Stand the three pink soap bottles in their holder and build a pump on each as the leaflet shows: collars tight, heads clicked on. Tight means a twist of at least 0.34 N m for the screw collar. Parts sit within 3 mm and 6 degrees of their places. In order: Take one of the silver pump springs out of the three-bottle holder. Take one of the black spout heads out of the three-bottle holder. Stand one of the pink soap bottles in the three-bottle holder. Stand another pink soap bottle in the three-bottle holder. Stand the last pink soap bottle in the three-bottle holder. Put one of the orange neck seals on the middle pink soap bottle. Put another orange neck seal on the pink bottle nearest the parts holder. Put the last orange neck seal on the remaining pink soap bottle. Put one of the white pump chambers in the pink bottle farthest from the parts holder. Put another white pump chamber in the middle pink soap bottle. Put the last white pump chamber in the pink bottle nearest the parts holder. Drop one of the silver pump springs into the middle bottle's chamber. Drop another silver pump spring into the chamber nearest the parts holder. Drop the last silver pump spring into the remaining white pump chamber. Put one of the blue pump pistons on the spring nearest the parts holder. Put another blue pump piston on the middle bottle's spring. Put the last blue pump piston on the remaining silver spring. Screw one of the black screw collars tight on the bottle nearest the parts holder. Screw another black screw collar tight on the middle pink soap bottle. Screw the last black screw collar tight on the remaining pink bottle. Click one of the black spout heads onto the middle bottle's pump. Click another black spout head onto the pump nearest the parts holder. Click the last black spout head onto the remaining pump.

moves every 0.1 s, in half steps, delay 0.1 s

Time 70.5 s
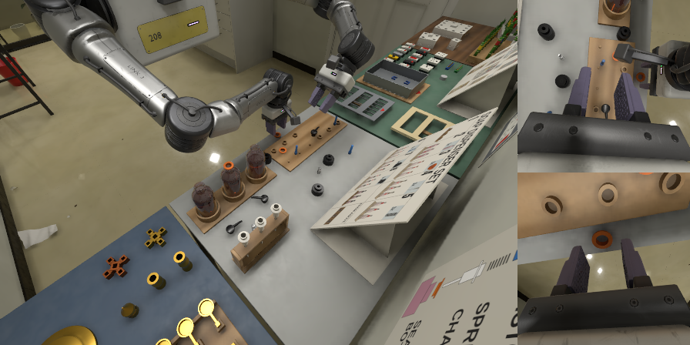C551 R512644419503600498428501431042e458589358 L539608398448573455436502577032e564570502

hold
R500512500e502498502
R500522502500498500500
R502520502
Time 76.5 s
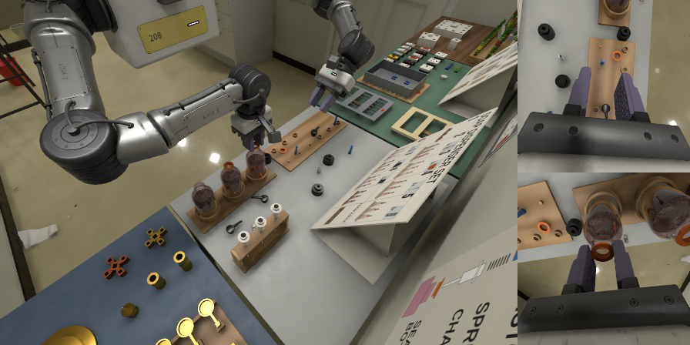C551 R493617371503600498428501431025e428570322 L539608398448573455436502577032e564570502

R500510500
hold
R500500500
hold
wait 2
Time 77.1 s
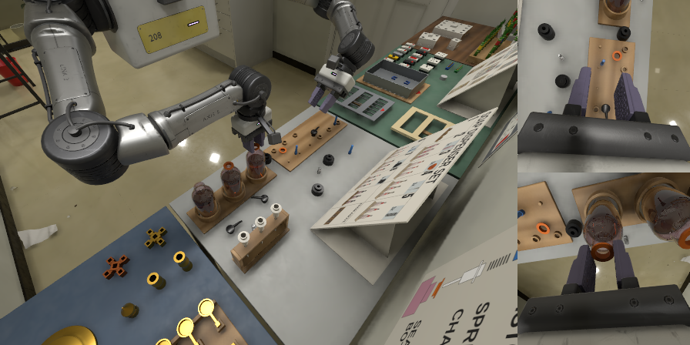C551 R493617371503600498427501431025e428570322 L539608398448573455436502577032e564570502

hold
hold
R500500502500500500515
R500500502500500500511
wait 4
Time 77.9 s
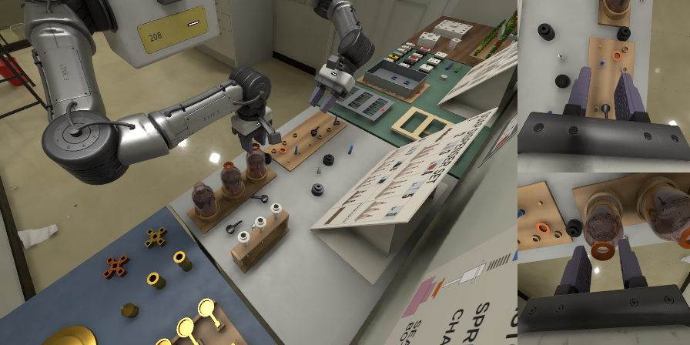C551 R493617372503600499428501431036e428570323 L539608398448573455436502577032e564570502

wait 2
R500478498 L512494512
R502456502500498500500 L528486526
R518448518500492500500 L546478542
R538458538500486500500 L554476550
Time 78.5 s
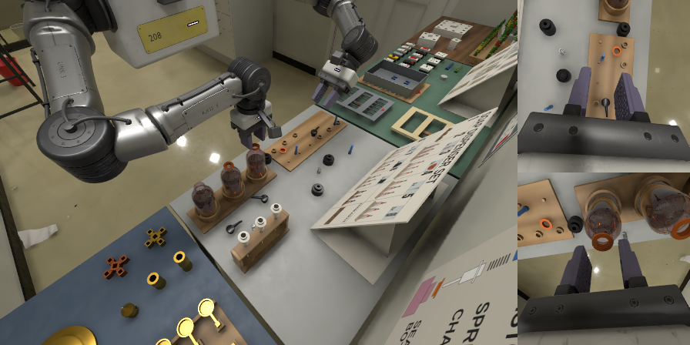C551 R494610373503600499429501429036e431567323 L545606403448573455436502577032e563567506

R554484556500480500500 L548478544
R562514564500474500500 L532484530
R554548558500470500500 L514492514
R544572546500470500500 L504498504
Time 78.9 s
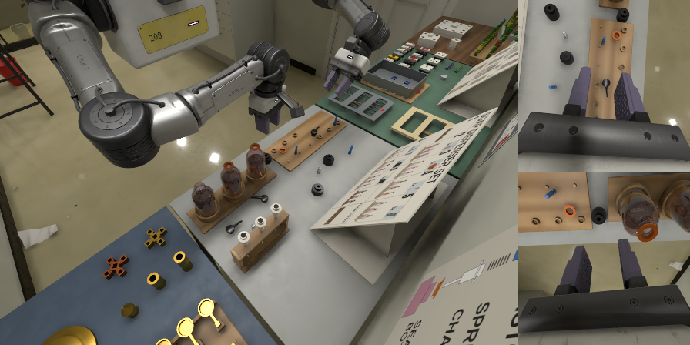C551 R507614386503600499445501416036e445568332 L552602410448573455436502577032e563564512

R538586538500472500500e536534542
R536590534500474498500
R534590532500474498500
R530586530500474498500
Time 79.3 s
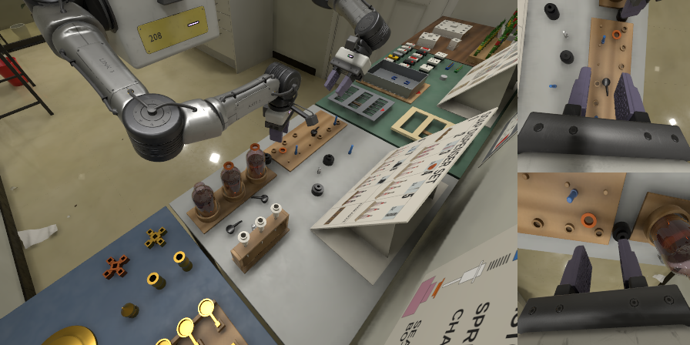C551 R514633393503600500463501407036e452576341 L552602410448573455436502577032e563564512

R520572520500478500500
R508552508500484500500
R502528500
hold
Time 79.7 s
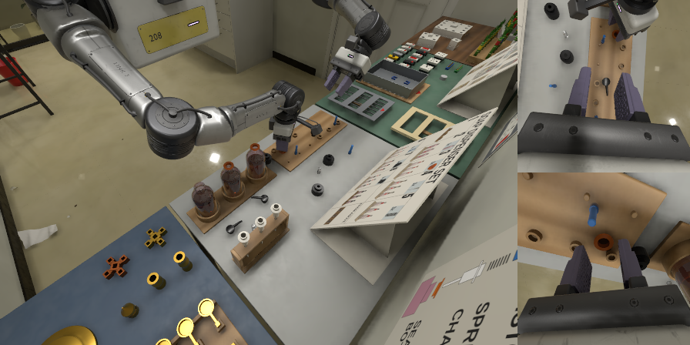C551 R516642395503600500472501404036e454581347 L552602410448573455436502577032e563564512

hold
R500500500
R500502500
R500512500
R498520502500500498500
R498518502
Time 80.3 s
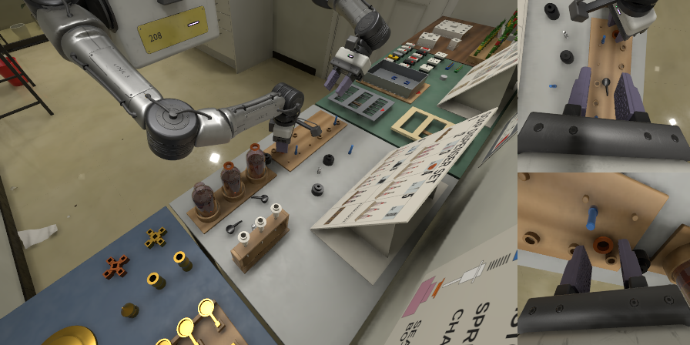C551 R516644395503600500472501404036e454583347 L552602410448573455436502577032e563564512

R500512500
R500510500
R500510502
R500510502
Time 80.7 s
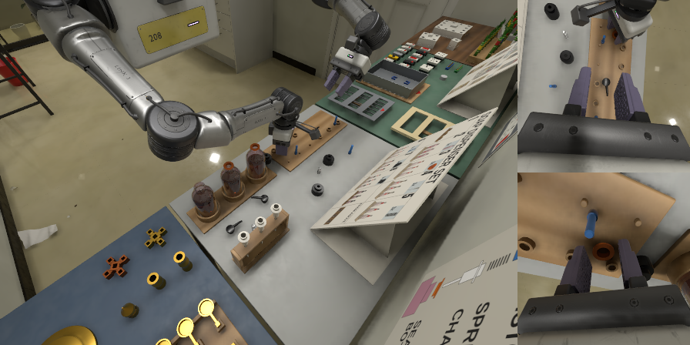C551 R516647395504600500472501404036e453584348 L552602410448573455436502577032e563564512

R500508500
R500506498
hold
R500500500
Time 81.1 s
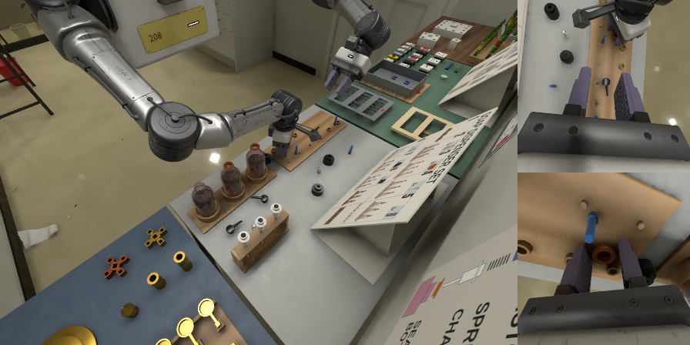C551 R516648395504600500472501404036e453585348 L552602410448573455436502577032e563564512

hold
R502498500500500500464
hold
R500500500
hold
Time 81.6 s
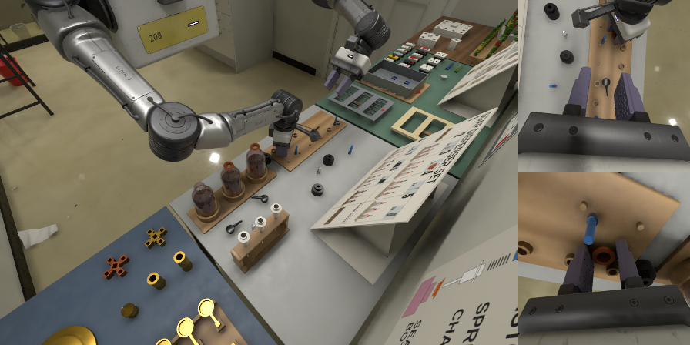C551 R516648395504600500472501404026e453585348 L552602410448573455436502577032e563564512

hold
hold
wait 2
R500476500e506480492
R496448498
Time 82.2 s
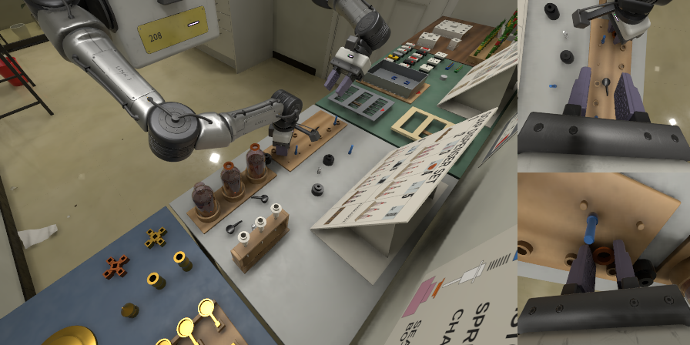C551 R516645395504600500472501404026e454583347 L552602410448573455436502577032e563564512

R480428490
R456422482 L500500500
R432424474
R420428469
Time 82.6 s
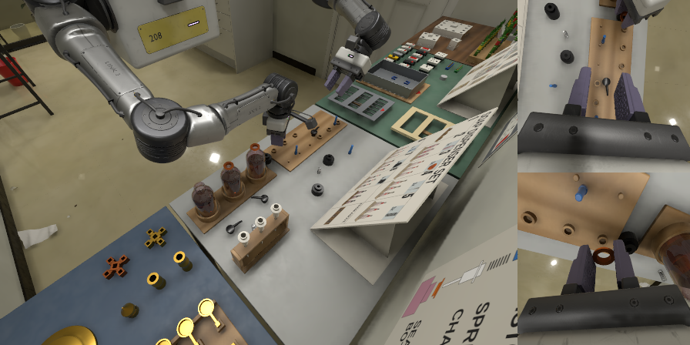C551 R508630392504600500472501404026e448576338 L552602410448573455436502577032e563564512

R416430467500500502500
R418430467e442458444
R418432463e438454446
R416432459
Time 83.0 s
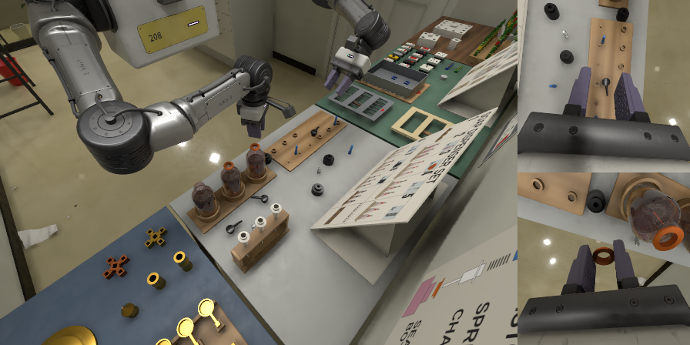C551 R488614384504600500472501404026e435567325 L552602410448573455436502577032e562564512

R418440449
R424450438
R435464420
R443480406
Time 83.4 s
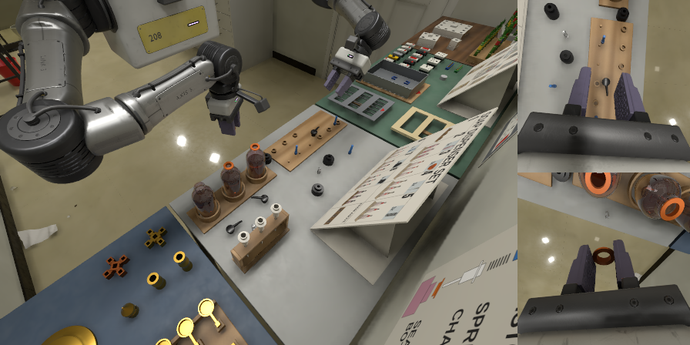C551 R473604369504600500472501404026e416560315 L552602410448573455436502577032e562564512

R451492396
R455498394
R459500392
R461502396e410478493
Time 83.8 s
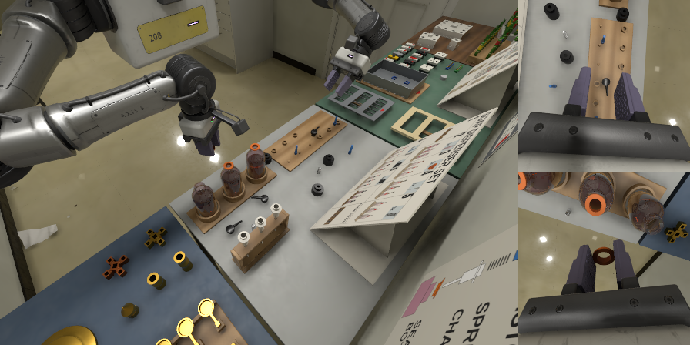C551 R463603346504600500472501404026e393557311 L552602410448573455436502577032e562564512

R469514420
R478526448
R490528478
R498518494
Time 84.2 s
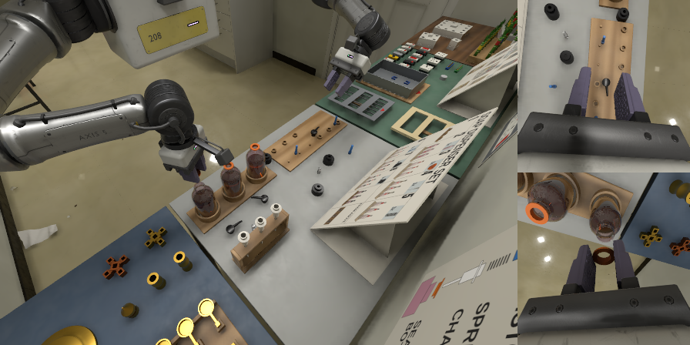C551 R459608337504600500472501404026e383556311 L552602410448573455436502577032e563564512

R500512500
R500510500
R500512500
R500512500
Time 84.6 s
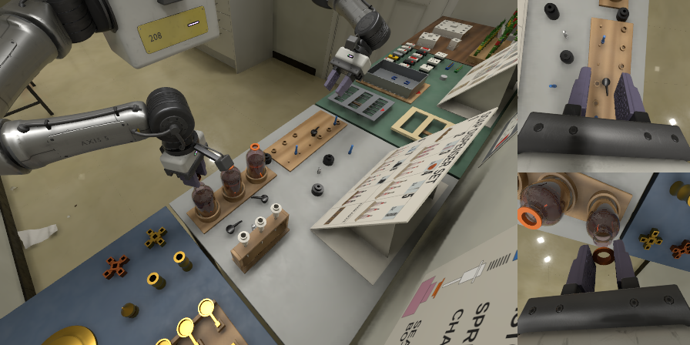C551 R459610337504600500472501404026e384557311 L552602410448573455436502577032e563564512

hold
hold
hold
R500502500
R500506502
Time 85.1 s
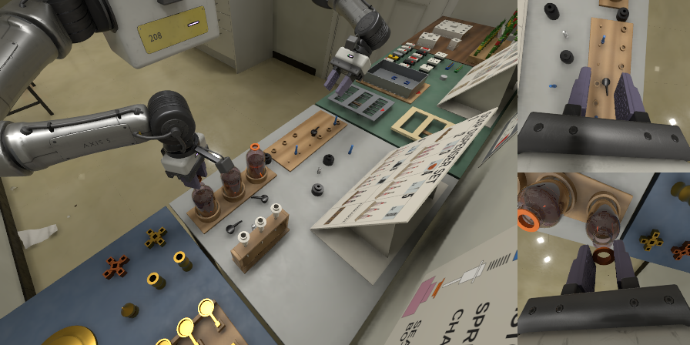C551 R459611337504600500472501404026e383558311 L552602410448573455436502577032e563564512

R500510502
R502512502
R502512502
R500510500
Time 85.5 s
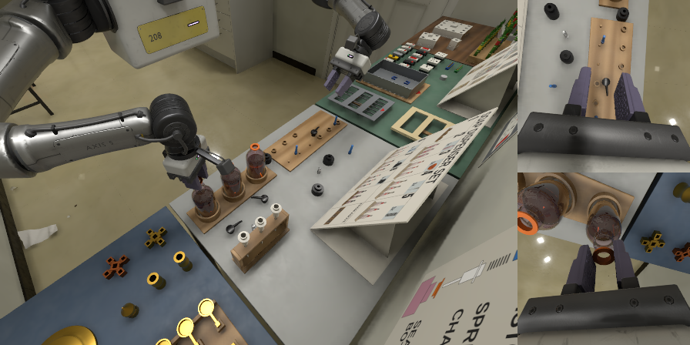C551 R460614337504600500472501404026e384559312 L552602410448573455436502577032e563564512

R498510500
R498512500
R500512500
R502510500
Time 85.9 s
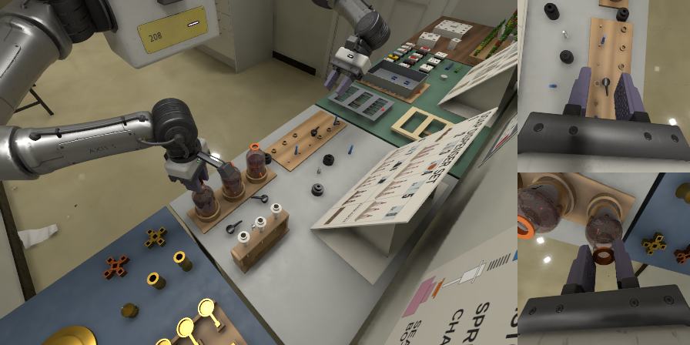C551 R460616337504600500472501404026e384560312 L552602410448573455436502577032e563564512

R500510500
R500510500
R500508500
hold
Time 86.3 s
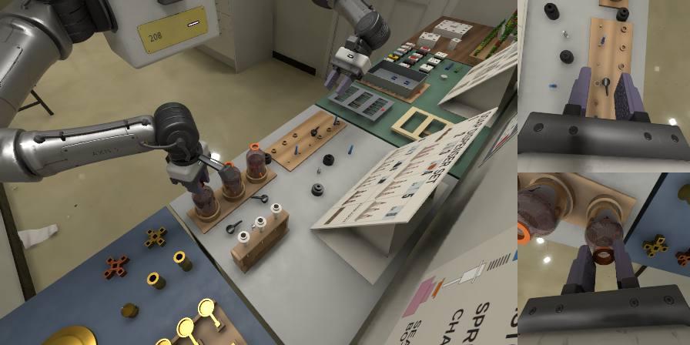C551 R460617337504600500472501404026e384561312 L552602410448573455436502577032e563564512

R500500500
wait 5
R500500500500500500514
R500500500500500500510
hold
hold
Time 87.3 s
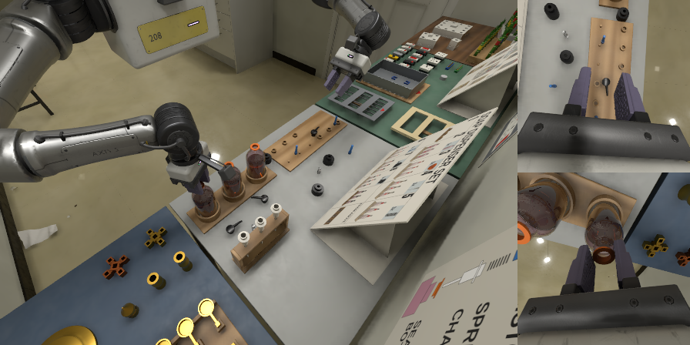C551 R460617337504600500472501404036e384561312 L552602410448573455436502577032e563564512

hold
hold
hold
hold
R500476500
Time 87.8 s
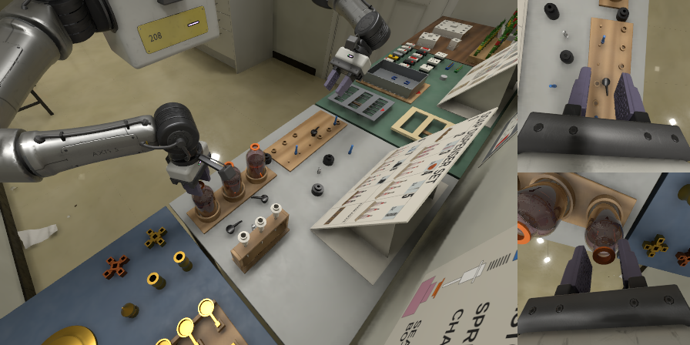C551 R459617337503600500472501404036e384561312 L552602410448573455436502577032e563564512

R504454496500500500495
R518448476
R538458456
R554476438500500502505
